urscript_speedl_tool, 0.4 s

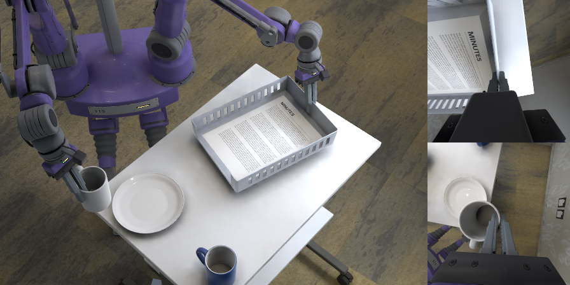R -347 1240 801, 25 95 -18, -59 0 -81, 7. L 262 1380 1191, 11 96 -27, 86 5 51, 3. Camera 2225, -2 79 61, 100 2 0

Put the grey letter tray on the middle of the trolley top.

speedl(in_tool([0.000, 0.000, 0.000, 0.00, 0.00, 0.00]), a=5) # right
rq_move(255) # right
speedl(in_tool([-0.170, -0.161, 0.057, 0.21, 0.02, 0.66]), a=5) # left
rq_move(255) # left
